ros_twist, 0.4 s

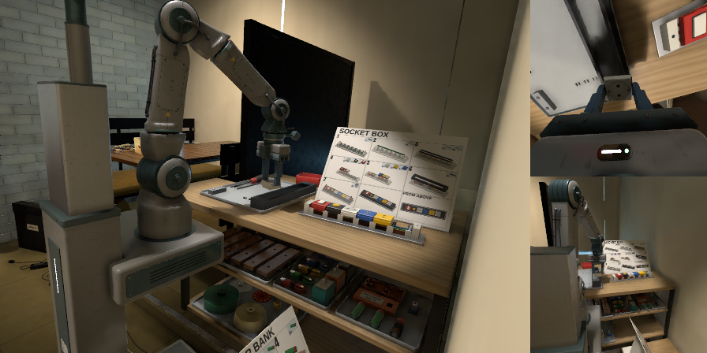R 367 -122 95, 0 0 -100, -17 -99 0, 48. Base. Camera -367 -729 323, 74 64 -22, 66 -75 5

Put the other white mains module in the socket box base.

twist: {linear: {x: 0.046, y: -0.182, z: 0.002}, angular: {x: -0.01, y: 0.00, z: -0.60}}
gripper: {position: 0.038}
cmd_vel: {linear: {x: 0.000, y: 0.000}, angular: {z: 0.000}}
